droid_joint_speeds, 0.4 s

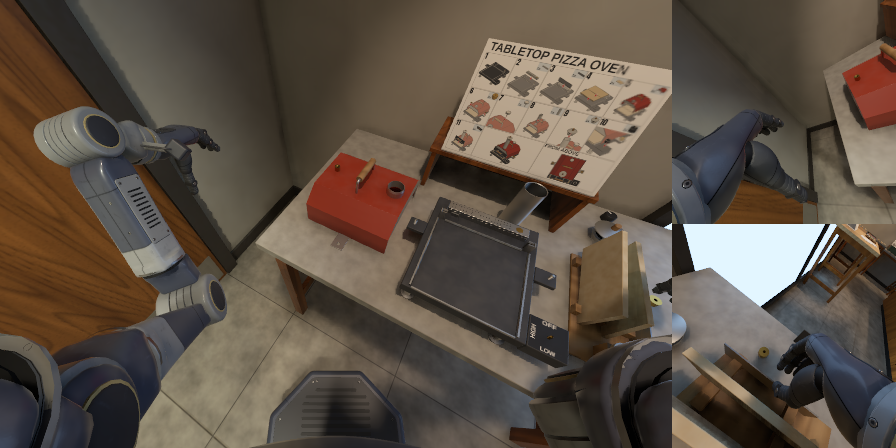R joints 80 57 -44 48 12 -72 67, 334 -775 116, 20 3 -98, -32 -94 -9, 19, tips 15 31 123, 21 63 125, 4 66 125, -12 66 122, -28 68 109. L joints 16 43 8 103 20 -102 -21, 549 294 308, 20 -3 -98, -96 17 -21, 96, tips 15 12 123, 21 -106 124, 4 -106 125, -13 -107 122, -28 -104 102. Torso joints 581. Base. Head 0 53. Camera 107 -2 693, 59 0 -80, 0 -100 0

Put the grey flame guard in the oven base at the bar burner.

[-0.09, -0.08, -0.01, -0.25, -0.10, 0.28, 0.08, 0.77, 0.000, 0.002, 0.002, 0.000, 0.000, 0.000, 0.000, 0.000, 0.000, 0.000, 0.000, 0.000, 0.000, 0.000, 0.000, 0.00, 0.00, 0.00, 0.00, 0.00, 0.00, 0.00, 0.00, 0.000, 0.000, 0.000, 0.000, 0.000, 0.000, 0.000, 0.000, 0.000, 0.000, 0.000, 0.000, 0.000, 0.000, 0.000, 0.000, 0.000, 0.000, 0.000, 0.00, 0.00]
